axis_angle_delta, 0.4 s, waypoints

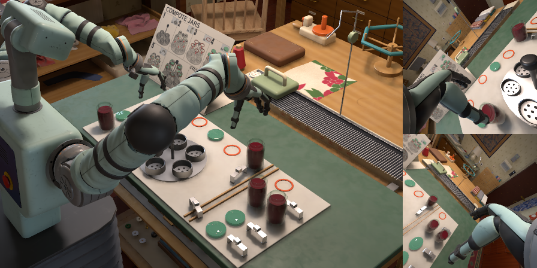R 458 -319 398, 0 0 -100, 100 0 0, 81, tips 13 -10 103, 18 89 104, 3 89 105. L 510 187 210, 0 0 -100, -100 7 0, 74, tips 13 4 105, 18 -83 106, 4 -82 105. Base. Camera -345 -1130 1195, 50 63 -60, 77 -63 -1

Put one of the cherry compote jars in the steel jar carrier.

right position: 0.0 0.0 0.0; thumb: 0.0 0.0 0.0
left position: 0.9 3.9 -8.8; rotation: -0.21 -0.04 -0.98 1.2; gripper: 7.4; thumb: 0.0 0.0 0.0; index: 0.0 0.0 0.0
base: 0.0 0.0 0.0
